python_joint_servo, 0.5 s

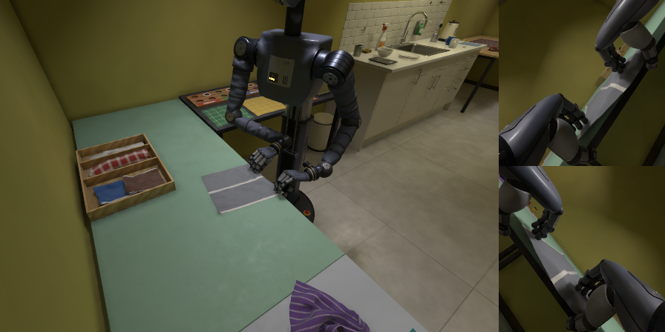R joints 17 6 -103 90 -64 -106 88, 320 40 7, 69 -23 -68, 72 11 69, 43, tips 13 -2 124, 21 57 126, 4 56 125, -13 57 122, -28 77 110. L joints -35 12 6 106 -62 35 53, 367 198 5, 70 -23 -67, -48 55 -69, 39, tips 14 -3 124, 21 -60 126, 4 -56 125, -12 -56 122, -28 -76 109. Torso joints 757. Base. Camera 1058 568 732, -63 -48 -61, -62 78 2
right.servo_j([0.293, 0.106, -1.794, 1.576, -1.121, -1.845, 1.531])
right.gripper.move(0.043)
right.move_thumb(0.013, -0.002, 0.124)
right.move_index(0.021, 0.057, 0.126)
right.move_middle(0.004, 0.056, 0.125)
right.move_ring(-0.013, 0.057, 0.122)
right.move_little(-0.028, 0.077, 0.110)
left.servo_j([-0.614, 0.211, 0.105, 1.857, -1.087, 0.604, 0.921])
left.gripper.move(0.039)
left.move_thumb(0.014, -0.003, 0.124)
left.move_index(0.021, -0.060, 0.126)
left.move_middle(0.004, -0.056, 0.125)
left.move_ring(-0.012, -0.056, 0.122)
left.move_little(-0.028, -0.076, 0.109)
torso.move(0.757)
base.move(0.000, 0.000, 0.000)

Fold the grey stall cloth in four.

right.servo_j([0.274, 0.078, -1.752, 1.507, -1.145, -1.873, 1.633])
right.gripper.move(0.042)
right.move_index(0.021, 0.056, 0.125)
right.move_ring(-0.012, 0.057, 0.122)
right.move_little(-0.028, 0.078, 0.110)
left.servo_j([-0.606, 0.214, 0.102, 1.855, -1.092, 0.600, 0.924])
left.gripper.move(0.037)
left.move_index(0.021, -0.056, 0.125)
left.move_ring(-0.013, -0.056, 0.122)
left.move_little(-0.027, -0.076, 0.109)
